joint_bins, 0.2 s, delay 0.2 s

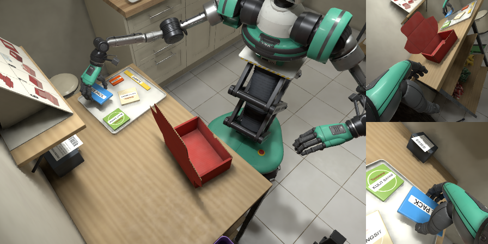R joints 62 42 -10 45 46 -68 -23, 641 -543 891, -1 1 -100, 100 -2 -1, 70, tips 15 4 124, 21 89 125, 4 89 125, -13 89 121, -26 82 111. L joints 5 51 28 116 93 -84 -36, 433 333 988, 17 -19 -97, -62 75 -25, 83, tips 15 2 124, 21 -96 126, 4 -95 126, -12 -96 121, -28 -97 106. Torso joints 234. Base. Camera 1070 293 1785, -47 -38 -80, -60 80 -3

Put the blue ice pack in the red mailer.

98 134 133 179 126 117 162 148 128 128 128 128 128 128 128 128 128 128 128 128 128 128 128 128 128 128 128 128 128 128 222 128 128 128 128 128 128 128 128 128 128 128 128 128 128 128 128 128 128 128
